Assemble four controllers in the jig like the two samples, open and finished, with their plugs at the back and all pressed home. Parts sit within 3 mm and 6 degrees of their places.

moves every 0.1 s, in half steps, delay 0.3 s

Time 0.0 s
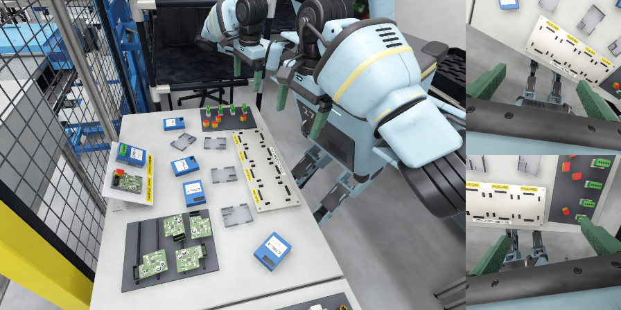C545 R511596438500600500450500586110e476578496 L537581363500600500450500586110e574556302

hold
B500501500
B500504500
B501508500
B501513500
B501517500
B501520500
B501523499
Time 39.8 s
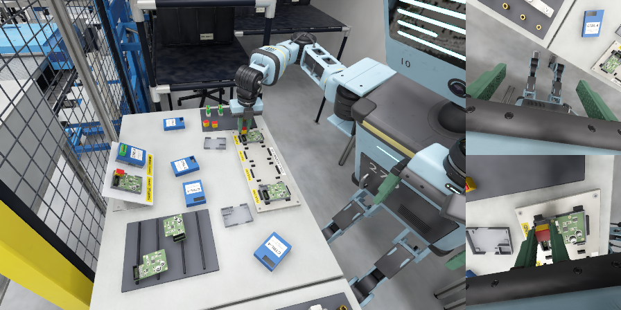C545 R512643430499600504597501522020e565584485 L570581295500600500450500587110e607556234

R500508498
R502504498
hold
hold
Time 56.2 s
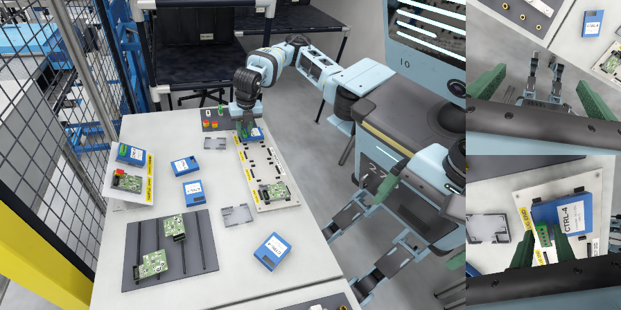C545 R512641424502600501598498522029e559584483 L570581295500600500450500587110e607556234

R496476503500498502500
R482466511500494502500
R466462523500488500505e491508498
R442476537500482500500e485508495
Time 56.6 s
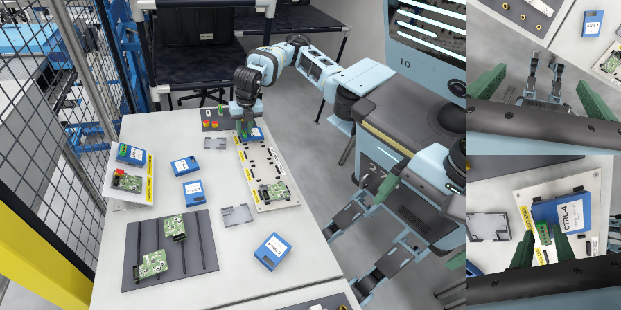C545 R511638424501600501598499522029e560584483 L570581295500600500450500587110e607556234

R422492551500478500500e476506490
R413504557500474500500e469506487
R411512557500472500500e465512486
R411524557500474502500
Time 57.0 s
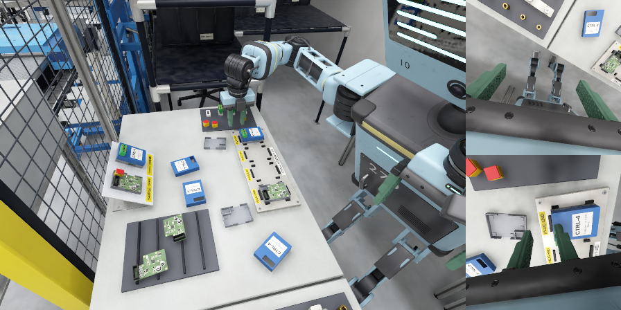C545 R499633431501600500594499534034e556585482 L570581295500600500451500587110e607556234

R415532556500476502500
R433538545500480502500
R453536531500484502500
R477526517
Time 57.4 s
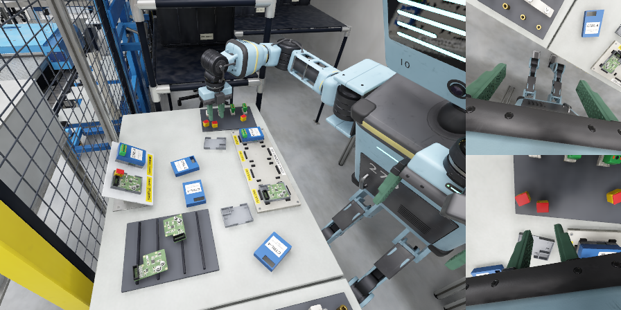C545 R480637443501600500586499552034e548588478 L570581295500600500451500587110e607556234

R491512506
R498504502
hold
hold
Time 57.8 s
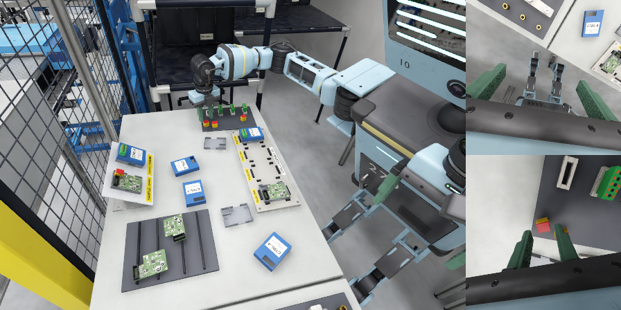C545 R474643447500600500582500558034e545589476 L570581295500600500451500587110e607556234

hold
R498508500500498500500
R498516502500496500500
R500520502500496500500
R500520502
R500516500
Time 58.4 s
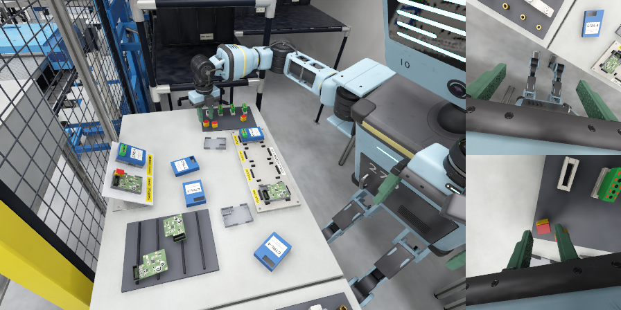C545 R473644447500600500581500558034e545589476 L570581295500600500450500587110e607556234

R500512500500500500477
hold
hold
hold
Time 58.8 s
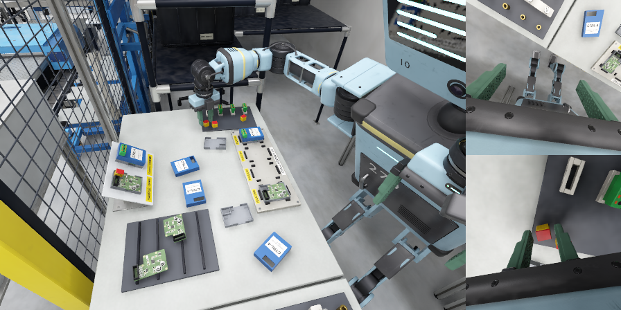C545 R473648448500600500580500560034e545589476 L570581295500600500451500587110e607556234

R500498500
R500486500
R502472498
R506456491
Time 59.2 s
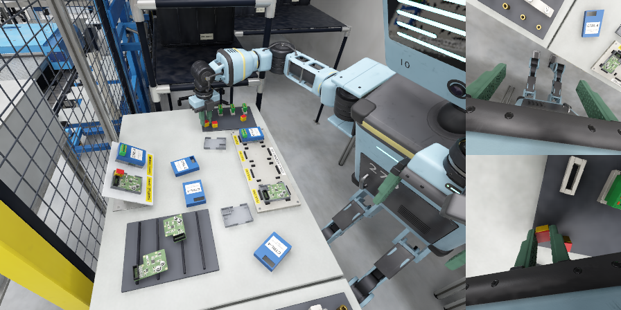C545 R473648448500600500580500560020e545589476 L570581295500600500451500587110e607556234

R512450479500502500500
R527464450500508500500
R547486422500512500500
R562498403500514498500
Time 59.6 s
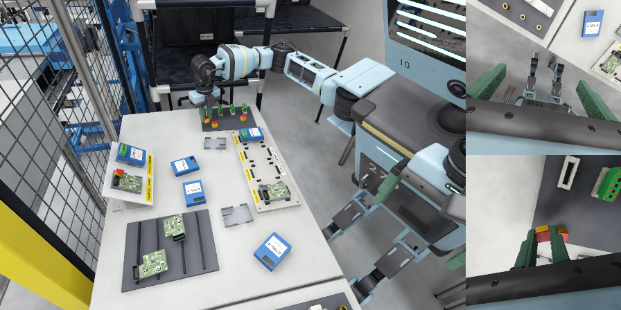C545 R475640446500600500581500559020e546588477 L570581296500600500451500587110e607556234

R566500394500514498500
R567500390500514498500
R569502388500516498500
R567504388498516500500
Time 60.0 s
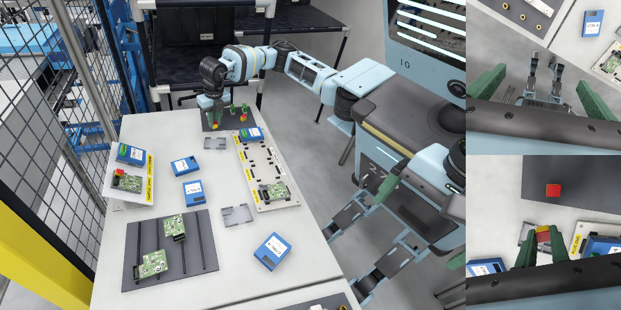C545 R487638426500600501586500551020e545588476 L570581295500600500451500587110e607556234

R567506390498516500500
R567506390498516498500e443518458
R567508390500516498500e432516439
R565510388500516498500e428518430
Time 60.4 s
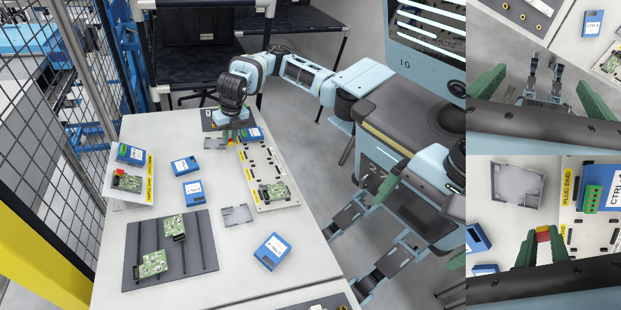C545 R502638403499600500592501540020e538591471 L570581295500600500450500587110e607556234

R565512390500514500500e425522414
R561512399500514500500e433522411
R553508413498514500500e446520414
R538504440498510498500e466512439
